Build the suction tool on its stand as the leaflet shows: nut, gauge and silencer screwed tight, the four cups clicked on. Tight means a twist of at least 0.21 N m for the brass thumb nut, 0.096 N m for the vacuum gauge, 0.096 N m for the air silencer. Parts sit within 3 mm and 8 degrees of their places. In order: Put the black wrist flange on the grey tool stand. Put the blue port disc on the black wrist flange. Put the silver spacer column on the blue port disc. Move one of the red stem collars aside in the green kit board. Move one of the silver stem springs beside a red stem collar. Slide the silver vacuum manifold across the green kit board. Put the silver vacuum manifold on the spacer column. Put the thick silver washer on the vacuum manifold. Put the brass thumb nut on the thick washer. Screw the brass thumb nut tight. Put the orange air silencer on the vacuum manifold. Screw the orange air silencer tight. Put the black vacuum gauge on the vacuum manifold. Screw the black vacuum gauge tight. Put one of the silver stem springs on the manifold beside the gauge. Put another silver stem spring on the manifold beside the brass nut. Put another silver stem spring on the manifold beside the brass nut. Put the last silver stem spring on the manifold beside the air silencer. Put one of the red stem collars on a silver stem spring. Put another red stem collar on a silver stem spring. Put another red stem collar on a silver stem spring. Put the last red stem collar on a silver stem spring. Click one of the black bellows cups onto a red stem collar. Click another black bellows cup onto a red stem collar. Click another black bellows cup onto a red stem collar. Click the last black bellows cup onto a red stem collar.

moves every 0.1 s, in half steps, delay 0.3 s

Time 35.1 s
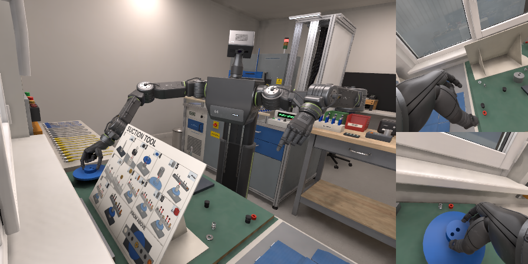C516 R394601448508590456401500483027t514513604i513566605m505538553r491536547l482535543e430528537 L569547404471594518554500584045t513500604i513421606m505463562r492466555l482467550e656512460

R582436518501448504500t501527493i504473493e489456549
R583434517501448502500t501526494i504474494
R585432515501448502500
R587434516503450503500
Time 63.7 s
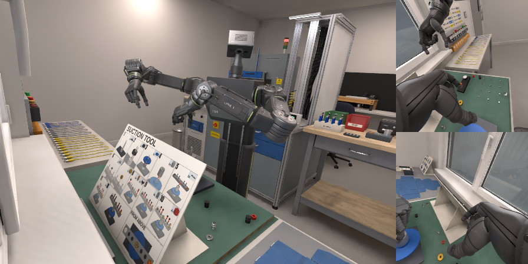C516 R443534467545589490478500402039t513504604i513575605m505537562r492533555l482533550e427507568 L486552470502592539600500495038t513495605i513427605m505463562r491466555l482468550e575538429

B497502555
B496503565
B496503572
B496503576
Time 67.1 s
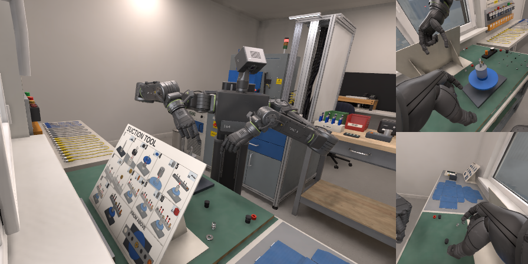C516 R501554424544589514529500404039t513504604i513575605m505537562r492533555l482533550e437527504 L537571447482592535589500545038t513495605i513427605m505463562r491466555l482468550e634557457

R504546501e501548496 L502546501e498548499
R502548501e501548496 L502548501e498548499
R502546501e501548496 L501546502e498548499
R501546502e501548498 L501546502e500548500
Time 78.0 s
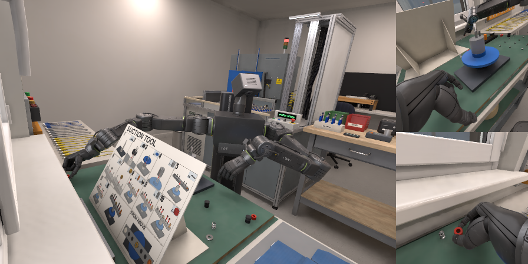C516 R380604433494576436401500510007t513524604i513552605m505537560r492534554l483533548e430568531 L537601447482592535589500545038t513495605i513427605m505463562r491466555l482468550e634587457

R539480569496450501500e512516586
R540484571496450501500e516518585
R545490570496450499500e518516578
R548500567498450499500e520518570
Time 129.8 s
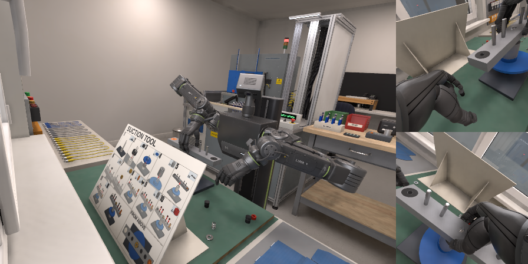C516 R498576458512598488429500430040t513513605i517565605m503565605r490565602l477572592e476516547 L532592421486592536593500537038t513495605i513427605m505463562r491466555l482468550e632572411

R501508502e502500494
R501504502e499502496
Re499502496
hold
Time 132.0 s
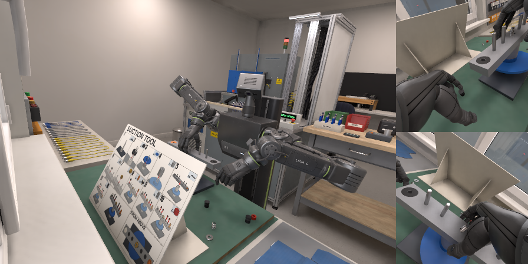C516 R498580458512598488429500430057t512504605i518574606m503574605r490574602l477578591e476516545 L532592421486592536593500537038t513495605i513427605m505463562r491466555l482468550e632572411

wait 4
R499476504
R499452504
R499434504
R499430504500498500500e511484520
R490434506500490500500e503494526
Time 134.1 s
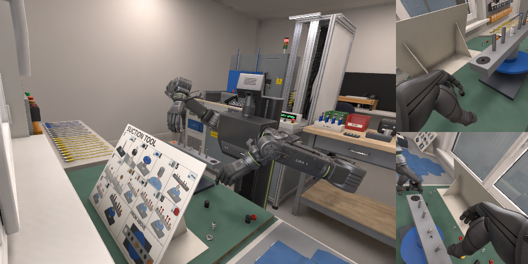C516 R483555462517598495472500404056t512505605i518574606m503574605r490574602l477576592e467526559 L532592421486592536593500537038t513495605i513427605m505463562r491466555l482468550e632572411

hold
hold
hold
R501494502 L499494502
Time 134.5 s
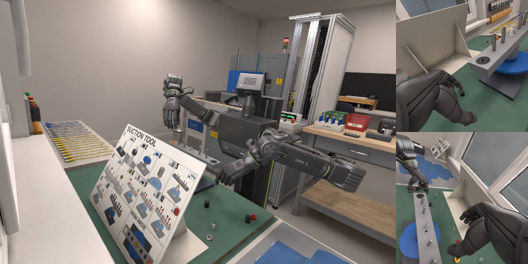C516 R479552464518598497486500401056t512505605i518574606m503574605r490574602l477576592e465529560 L532592421486592536593500537038t513495605i513427605m505463562r491466555l482468550e632572411

R501484502e501486498 L501484502e498486499
R501470502e501472498 L501470502e498472499
R501456502e499458498 L501454502e498458499
R501444504e499448496 L501442502e496450499
R499432504e501442496 L499432502e494444498
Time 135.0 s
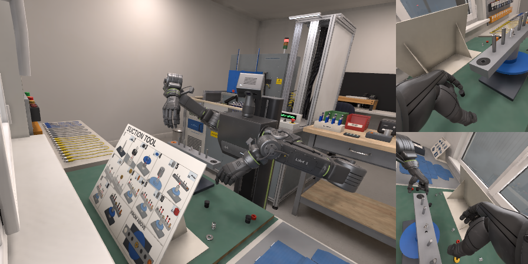C516 R479551464518598497486500401056t512505605i518574606m503574605r490574602l477576592e465528560 L532591421486592536593500537038t513495605i513427605m505463562r491466555l482468550e632572411

R499434502e501442496 L499436502e496442499
R501438502e501444496 L499440502e496444499
R501444502e501446496 L501444502e498446499
R501448502e501448498 L501446502e498450499
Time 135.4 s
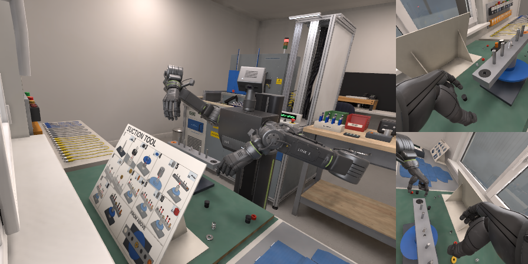C516 R479541464518598497486500401056t512505605i518574606m503574605r490574602l477576592e465521560 L532581421486592536593500537038t513495605i513427605m505463562r491466555l482468550e632564411

R501450502e499450498 L501448502e498450499
R501448502e499448498 L501446502e498448499
R501444502e499446498 L501444502e498446499
R501442502e501444498 L501442502e498444499
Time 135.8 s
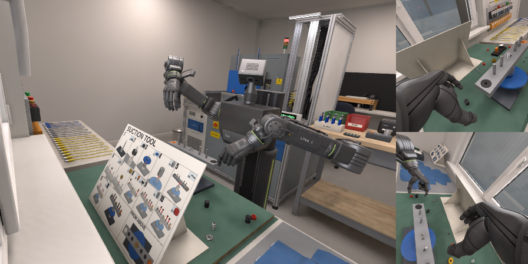C516 R479532464518598497486500401056t512505605i518574606m503574605r490574602l477576592e465511560 L532572421486592536593500537038t513495605i513427605m505463562r491466555l482468550e632555411

R501444502e501446498 L501446502e498446499
R501446502e501448498 L501446502e498448499
R499450504e499450498 L499450502e498450499
R499446504e499448498 L499446502e496448499
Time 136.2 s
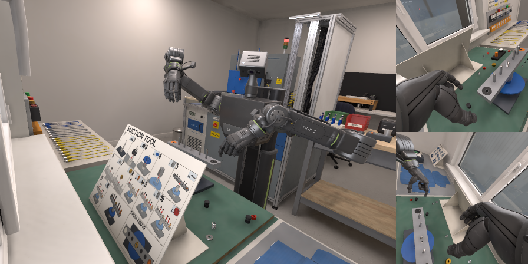C516 R479523464518598497486500401056t512505605i518574606m503574605r490574602l477576592e465503560 L532563421486592536593500537038t513495605i513427605m505463562r491466555l482468550e632546411

R499446504e499446498 L499444502e496448499
R501442502e499444498 L501442502e498446499
R501440502e499442496 L501440502e498444499
R501444502e499442498 L501444502e498442499
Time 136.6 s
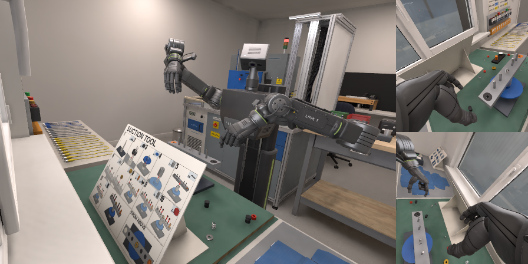C516 R479515464518598497486500401056t512505605i518574606m503574605r490574602l477576592e465494560 L532555421486592536593500537038t513495605i513427605m505463562r491466555l482468550e632537411

R501452502e498444499 L501450502e500442500
R501464504e498456499 L501464502e502454501
R501478504 L501478502e502472501
hold
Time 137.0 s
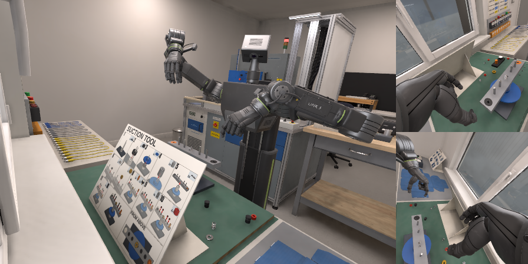C516 R479505464518598497486500401056t512505605i518574606m503574605r490574602l477576592e465485560 L532545421486592536593500537038t513495605i513427605m505463562r491466555l482468550e632528411

L499494502
hold
R501496502
hold
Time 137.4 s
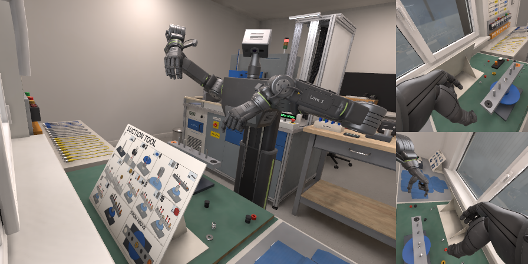C516 R479502464518598497486500401056t512505605i518574606m503574605r490574602l477576592e465479560 L532542421486592536593500537038t513495605i513427605m505463562r491466555l482468550e632522411

hold
Li500499500
Lt500502500i500496500
Lt500507500i500491500
Lt500512499i500487499
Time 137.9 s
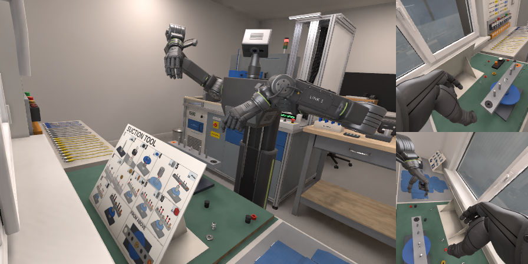C516 R479502464518598497486500401056t512505605i518574606m503574605r490574602l477576592e465479560 L532542421486592536593500537038t513495605i513427605m505463562r491466555l482468550e632522411

Lt500513498i500489498
hold
hold
Li500497499
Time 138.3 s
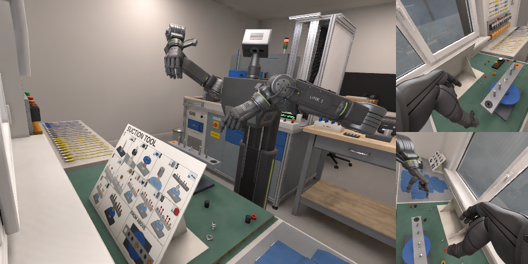C516 R479502464518598497486500401056t512505605i518574606m503574605r490574602l477576592e465479560 L532542420486592536593500537049t513501605i513417605m505463562r491466555l482468550e632522411

Lt500501500
hold
L499506496500494500500t500492500i500506500
L497524481500480500500t500487496i500512495
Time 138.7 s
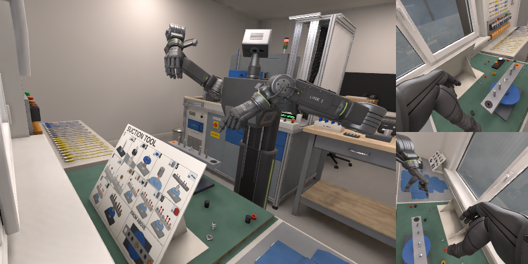C516 R479502464518598497486500401056t512505605i518574606m503574605r490574602l477576592e465479560 L532542420486592536593500537059t513510603i513414605m505463562r491466555l482468550e632522411

L494544467498466499500t500484490
L495556459498458499500t500487487i500510488
L493560457498454499500t500489490i500510490
L491562456498454499500t501489495i501511493
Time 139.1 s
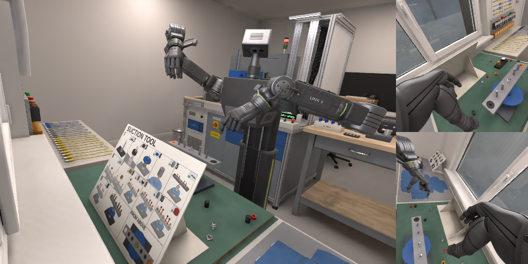C516 R479502464518598497486500401056t512505605i518574606m503574605r490574602l477576592e465479560 L531544419484592535591500542045t513500602i513422603m505463562r491466555l482468550e632522411

L489564458498452499500t500494499i500503499
L489566458498452499500t500494499i501506498m500500499r500500499l501499500
L489564458498452499500t500501500i500502500m500500501r501500500
L487564457496452499500t500499500i500504500m500500501
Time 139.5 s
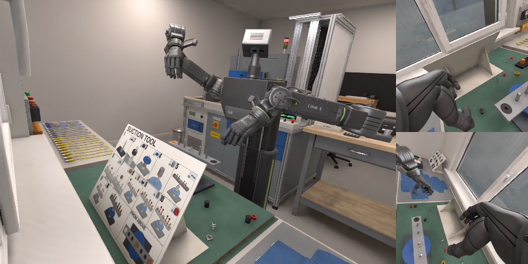C516 R479502464518598497486500401056t512505605i518574606m503574605r490574602l477576592e465479560 L530554411476592530577500563024t513486590i513435592m505463562r491466555l482468550e633524412

L487562457496452499500m500500501r500500501
L485562456496452499500t500499500i500504499
L485562456499452498500t501489497i502512495m500500497r500500498l500500499
L487562457499452498500t500499500i500500499m500500499r500501500l500501500
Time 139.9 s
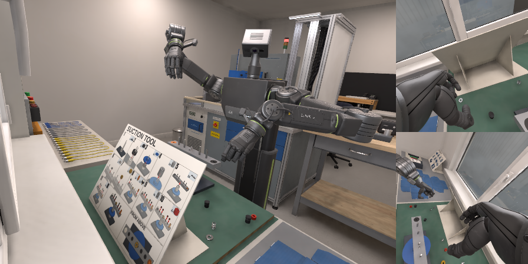C516 R479502464518598497486500401056t512505605i518574606m503574605r490574602l477576592e465479560 L527565403470593522558500582021t513484590i514438592m505463563r492466555l482467550e631528411

L486562459499452498500i499497501
L488564459498452499500m500500501r500500501l500500501e452534495
L488564459498452499500m500500501e449540498
L489564458498452499500e446538500
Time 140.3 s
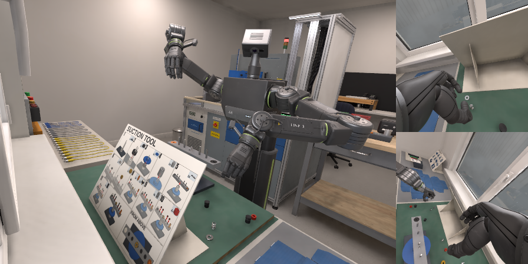C516 R479502464518598497486500401056t512505605i518574606m503574605r490574602l477576592e465479560 L525574397466593514537499593011t514477589i515446589m505463561r492466555l482467549e625534410

L489562456499452498500
L489562456499450498500
L489560456497450497500
L489562458497452497500
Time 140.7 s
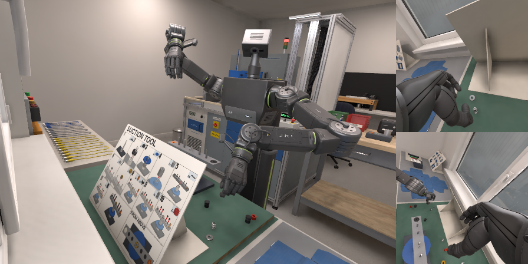C516 R479502464518598497486500401056t512505605i518574606m503574605r490574602l477576592e465479560 L522586388464593504508499600018t513482591i514440591m505463562r492466556l482467550e618540410

L488560461499456498500e436532507
L488554468498464499500e443520505
L488542476498474499500
L489534487
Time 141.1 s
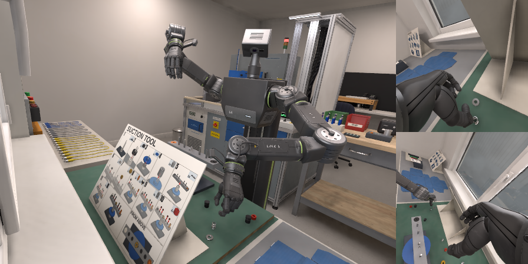C516 R479502464518598497486500401056t512505605i518574606m503574605r490574602l477576592e465479560 L520596380466594494481500598018t513482591i514440591m505463562r492466556l482467550e608546411

L491526495
L496516499
hold
hold
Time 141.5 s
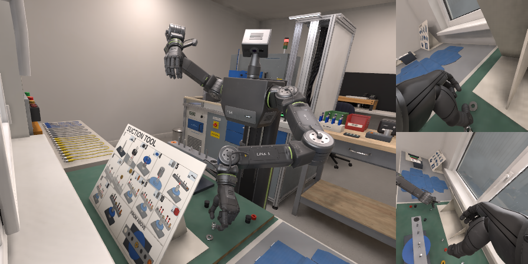C516 R479502464518598497486500401056t512505605i518574606m503574605r490574602l477576592e465479560 L518603376468594489468500595018t513482591i514440591m505463562r492466556l482467550e600549412

hold
L498514501
L493530502
L491542502
L491542502
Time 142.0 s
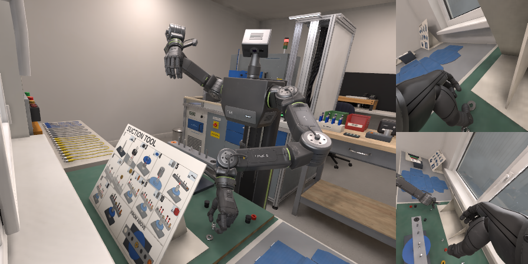C516 R479502464518598497486500401056t512505605i518574606m503574605r490574602l477576592e465479560 L518605376468594488468501595018t513482591i514440591m505463562r492466556l482467550e599551412

L496534501500498500500
L498524501
L501516502
L501512502
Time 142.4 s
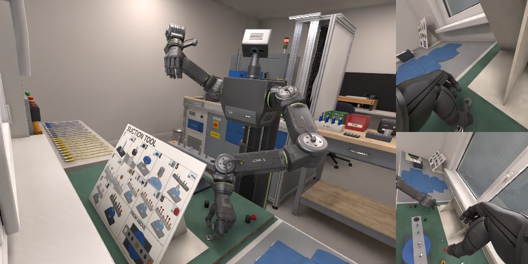C516 R479502464518598497486500401056t512505605i518574606m503574605r490574602l477576592e465479560 L517611376468594488468501595018t513482591i514440591m505463562r492466556l482467550e597553413

L501508502
L501504502
hold
hold
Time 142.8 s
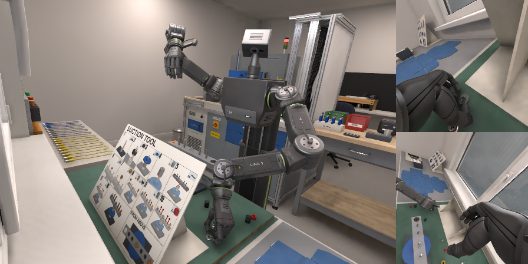C516 R479502464518598497486500401056t512505605i518574606m503574605r490574602l477576592e465479560 L516614376468594488467501594018t513482591i514440591m505463562r492466556l482467550e596555414

L501498502
hold
L499498502t501495500i501505500
L497498503
Li501505500
L497498503i500505500
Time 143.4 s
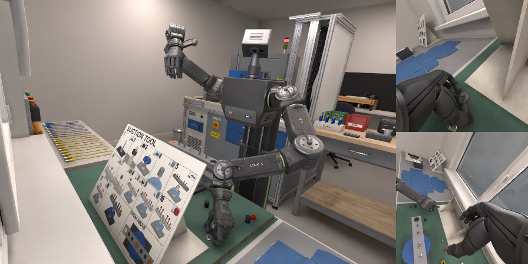C516 R479502464518598497486500401056t512505605i518574606m503574605r490574602l477576592e465479560 L516615376468594488467501594018t513482591i514440591m505463562r492466556l482467550e596555415

Lt500499500i500505500
Lt500498500i500505500
Lt500501500i500501500
Lt500499499i500502499m500500499r500500498l500500499
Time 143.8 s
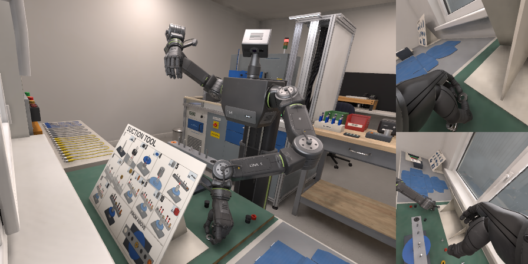C516 R479502464518598497486500401056t512505605i518574606m503574605r490574602l477576592e465479560 L516615376468594488467501594010t514477591i515445591m505463562r492466556l482467550e595555415

Lm500500497l500500498
Lt500496499i500503499r500500497
Lm500500497l501500498
Lm500500497r500500498l501500498
L502496501r500500498
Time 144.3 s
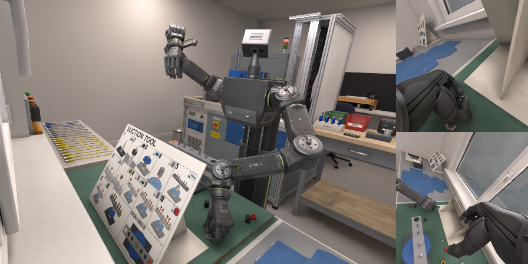C516 R479502464518598497486500401056t512505605i518574606m503574605r490574602l477576592e465479560 L516615376468594488467501594009t514477590i515448591m505463560r492466554l482467549e595555415

L502488501m500500498l500500498
L502482501i501504498r500499498
L504476501l500499499
L505474504t501498499i501503499
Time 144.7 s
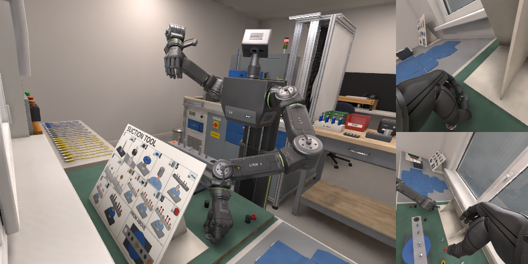C516 R479502464518598497486500401056t512505605i518574606m503574605r490574602l477576592e465479560 L516615376468594488467501594009t514477591i515447592m505463557r492466551l483467547e595555415

L510474503e508484492
L509474505i500503499m500500501r499500500
L509476505
L507480504
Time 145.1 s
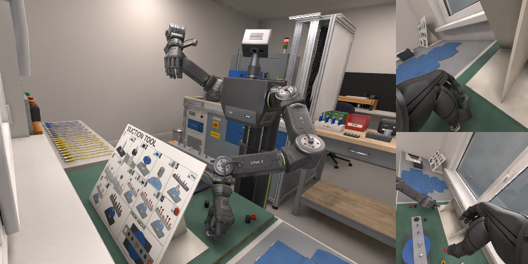C516 R479502464518598497486500401056t512505605i518574606m503574605r490574602l477576592e465479560 L516611376468594488467501594009t515477591i515448592m505463556r492465550l482466545e596554414

hold
hold
L501496502
hold
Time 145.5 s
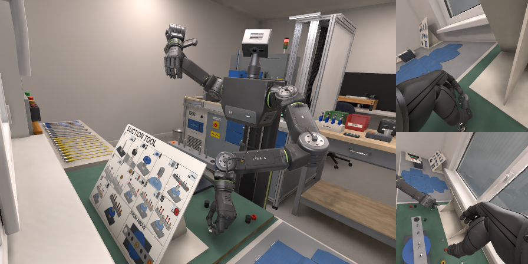C516 R479502464518598497486500401056t512505605i518574606m503574605r490574602l477576592e465479560 L517608377468594488467501594009t515477591i515448592m505463557r491466550l482466545e598552413

hold
L489476518501514504500
L478454533504528507500
L471434546505540512500
L472428550507544512500
L469426554506546514500
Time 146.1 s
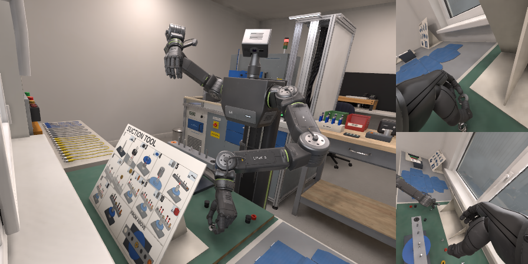C516 R479502464518598497486500401056t512505605i518574606m503574605r490574602l477576592e465479560 L517607377467594489468500595009t515477591i515448592m505463557r491466550l482466545e598551413

L467426553506546514500
L467426553506546514500e518468488
L464426554507548512500t499497498i501504498
L463428558505548512500t499496498i501505498m500500499
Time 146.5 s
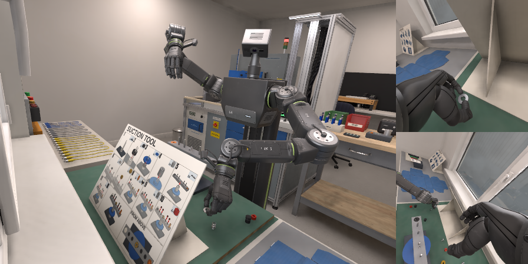C516 R479502464518598497486500401056t512505605i518574606m503574605r490574602l477576592e465479560 L512596385460592500491496599009t515477591i515448592m505463557r491466550l482466545e603547411

L464430563505548512500
L466434570504548509500
L466440578502548507500
L467450590501548504500
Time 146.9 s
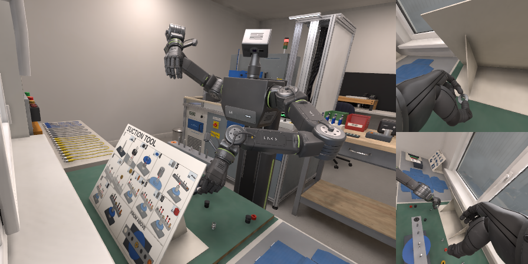C516 R479502464518598497486500401056t512505605i518574606m503574605r490574602l477576592e465479560 L506584394456588514517493598009t515476591i515448592m505463557r491466550l482466545e606543409

L467460605498548501500
L466466615496548499500e462490496
L467472621493548496500
L470474623493548496500
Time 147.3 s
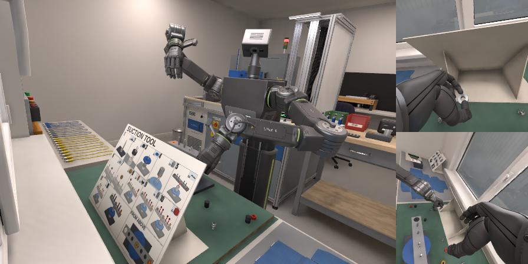C516 R479502464518598497486500401056t512505605i518574606m503574605r490574602l477576592e465479560 L500575407458586527543493590009t514476591i515448592m505463556r491466550l482466545e605540408

L474478626493548496500
L483482622493548496500
L493488616494548500500
L506496607495548503500
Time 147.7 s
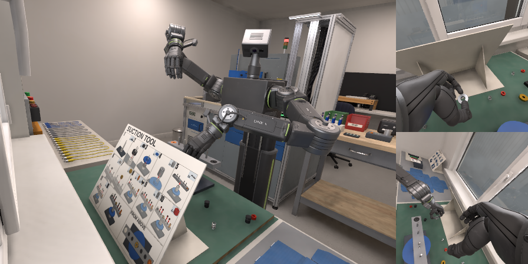C516 R479502464518598497486500401056t512505605i518574606m503574605r490574602l477576592e465479560 L496570423466588534563495578009t514476591i515447592m505463556r491466550l482466545e598539408

L517502596498548506500
L524508585498544506500
L525510573500538506500e504504501
L519516551501526504500
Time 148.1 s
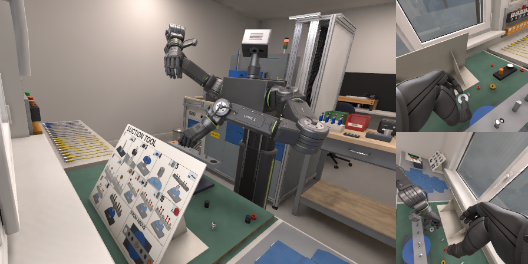C516 R479502464518598497486500401056t512505605i518574606m503574605r490574602l477576592e465479560 L493568445478590538583497556009t514476591i515447592m505463556r491466550l482466545e591540409

L510518530501516502500r500499499
L505516514t500497499
Li500504498r500499500
Lr500500501
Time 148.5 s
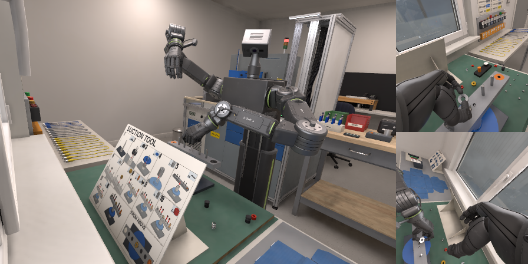C516 R479502464518598497486500401056t512505605i518574606m503574605r490574602l477576592e465479560 L497569458484590541593501536009t514476591i515447592m505463556r491466550l482466545e591541409

Lm500500501
hold
hold
L502500499507500504500
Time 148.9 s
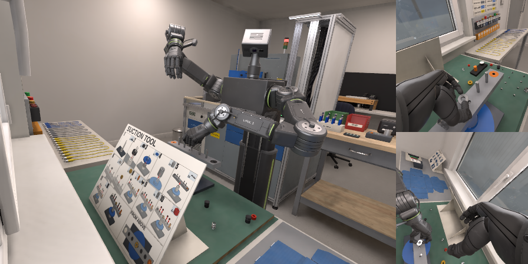C516 R479502464518598497486500401056t512505605i518574606m503574605r490574602l477576592e465479560 L497572459485589542594500533009t514477591i515448592m505463556r491465550l482466545e591542409

L505504495515500506500
L505506495515500506500
L507506496
L505506497
L502504499
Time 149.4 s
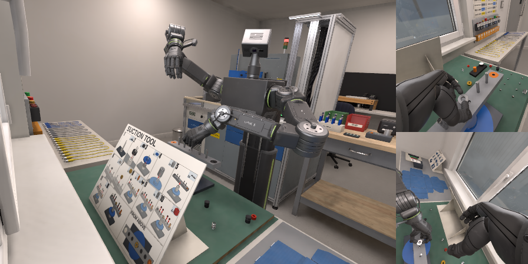C516 R479502464518598497486500401056t512505605i518574606m503574605r490574602l477576592e465479560 L498572459483587547594501533009t514477591i515448592m505463557r491465550l482466546e592542409

L500504500
hold
L503500503
L503500503
